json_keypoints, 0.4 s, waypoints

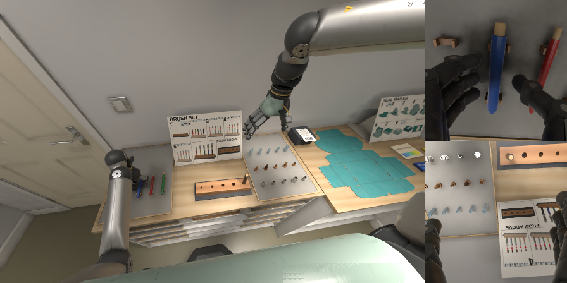R 494 -267 377, 0 0 -100, 0 100 0, 126, tips 0 -75 145, 23 74 147, 0 74 147, -23 74 147. L 515 329 41, 0 0 -100, 2 -100 0, 36, tips 0 28 145, 23 -26 146, 0 -26 146, -23 -26 146. Base. Head -8 48. Camera 133 -12 750, 66 -9 -75, -14 -99 0
{"right": {"points": [493.9, -267.1, 497.3, 493.6, -340.2, 377.3, 493.7, -194.1, 377.3], "thumb": [0.0, -75.3, 145.1], "index": [23.0, 73.6, 146.7], "middle": [0.0, 73.6, 146.7], "ring": [-23.0, 73.6, 146.7]}, "left": {"points": [514.9, 328.7, 161.3, 515.6, 300.4, 41.3, 514.5, 356.7, 41.3], "thumb": [0.0, 27.8, 145.0], "index": [23.0, -26.1, 146.5], "middle": [0.0, -26.2, 146.5], "ring": [-23.0, -26.1, 146.5]}, "base": [0.0, 0.0, 0.000], "head": [-0.140, 0.839]}

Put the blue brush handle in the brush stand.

{"left": {"points": [514.3, 328.1, 148.0, 514.8, 299.7, 28.0, 513.7, 356.3, 28.0], "thumb": [0.0, 27.7, 145.1], "index": [23.0, -26.6, 146.4], "middle": [0.0, -26.7, 146.5], "ring": [-23.0, -26.7, 146.4]}}
